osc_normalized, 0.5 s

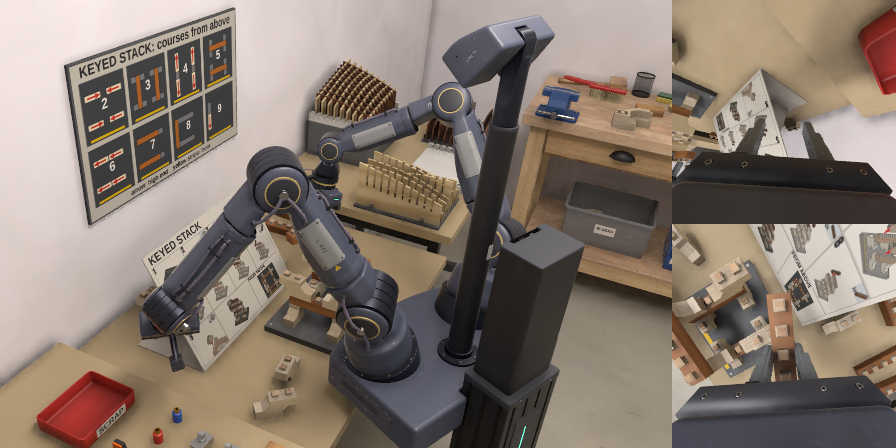R 486 2 193, 0 21 -98, 100 2 1, 29. L 348 483 173, 58 -28 -77, 42 91 -1, 54. Base. Camera -668 946 1105, 64 -57 -52, -63 -77 6

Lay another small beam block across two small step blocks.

[-0.326, 0.315, 0.012, -0.007, 0.003, 0.495, 1.00, 0.000, 0.000, 0.000, 0.000, 0.000, 0.000, 0.02, 0.000, 0.000, 0.000]
